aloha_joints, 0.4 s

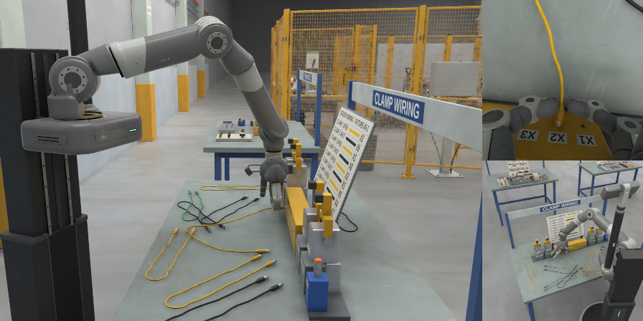R joints -36 68 20 81 -45 42 -54, 473 475 898, 3 2 -100, -44 90 0, 12, tips 0 -18 158, 30 125 157, 0 17 160, -30 124 157. Torso joints 969. Base. Camera 933 -948 1409, -37 90 -22, 92 38 0
[-0.622, 1.181, 0.356, 1.412, -0.794, 0.725, -0.947, 0.08, 0.000, -0.018, 0.158, 0.030, 0.125, 0.157, 0.000, 0.017, 0.160, -0.030, 0.124, 0.157, 0.969, 0.000, 0.000, 0.000]

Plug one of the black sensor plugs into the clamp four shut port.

[-0.580, 1.102, 0.366, 1.514, -0.789, 0.695, -0.949, 0.07, 0.000, -0.018, 0.158, 0.030, 0.125, 0.157, 0.000, 0.017, 0.160, -0.030, 0.124, 0.157, 0.969, 0.000, 0.000, 0.000]
